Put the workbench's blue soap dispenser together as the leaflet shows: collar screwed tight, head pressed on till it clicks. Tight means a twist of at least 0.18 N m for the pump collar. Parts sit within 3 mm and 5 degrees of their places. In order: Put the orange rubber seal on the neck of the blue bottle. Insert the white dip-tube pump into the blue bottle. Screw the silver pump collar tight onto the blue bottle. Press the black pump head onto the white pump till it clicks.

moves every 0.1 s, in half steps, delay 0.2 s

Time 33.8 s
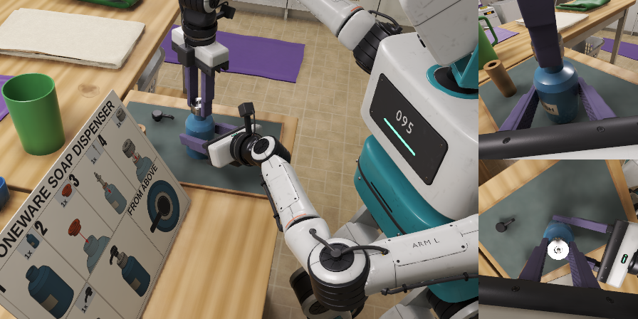C543 R486671466500600500562500422037e526614528 L483691469441541570576500564067e545655351

hold
hold
R502504501500516500500
R503506499500532500500
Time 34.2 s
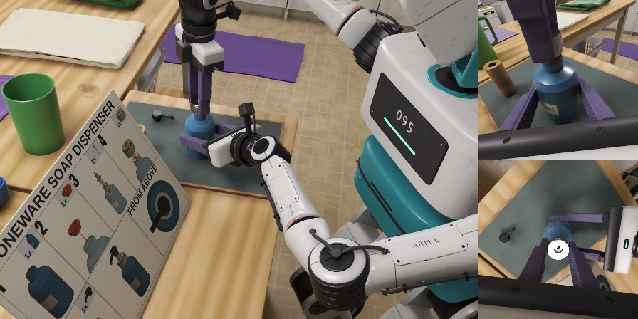C543 R485670466500600500550500414037e526612528 L483691469441541570576500564067e545655351

R503506499500538500500
R502504501500538500500
R500504500500538500500
R500504500500538500500
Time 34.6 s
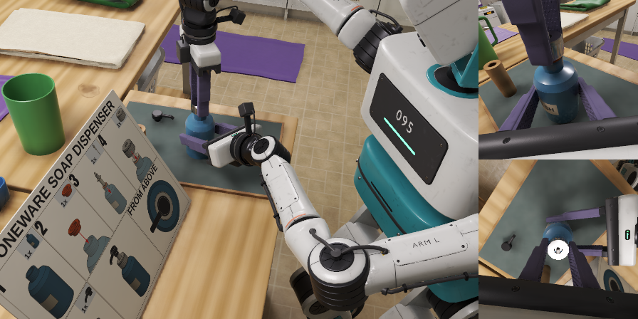C543 R486671466500600500526500403037e527613528 L483691469441541570576500564067e545655351

R500504500500538500500
R500504500500534500500e503494499
R500502500500520500500
hold
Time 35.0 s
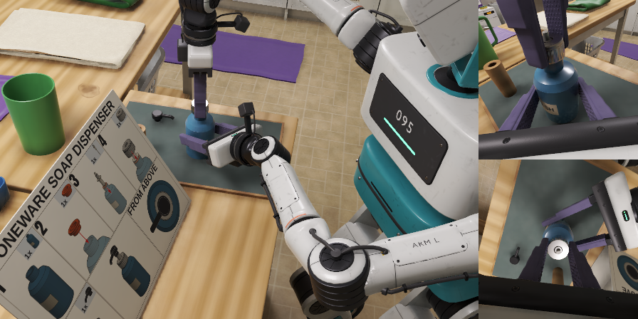C543 R486672466500600500498500400037e527613528 L483691469441541570576500564067e545655351

R500500500500502500500
hold
hold
R502504501
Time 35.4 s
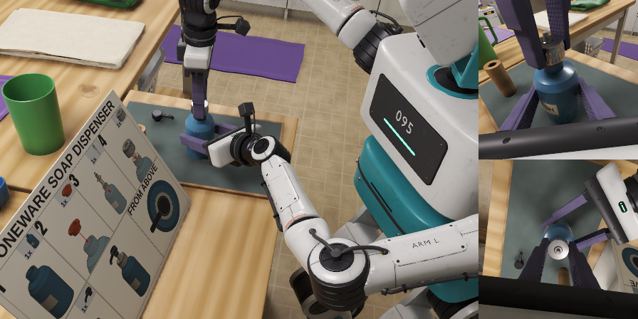C543 R486672466500600500495500400037e527612528 L483691469441541570576500564067e545655351

R503508499
R502510501
R500508500500508500500
R500506500500546500500
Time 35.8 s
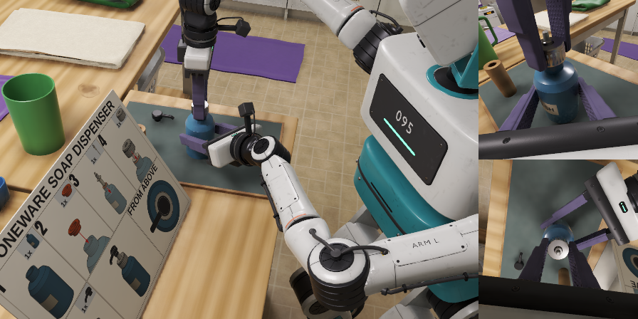C543 R486673466500600500495500400037e527613529 L483691469441541570576500564067e545655351

R500506500500586500500e501494498
R500506500500606500500
R500506500500610500500
R500506500500612500500e501492498
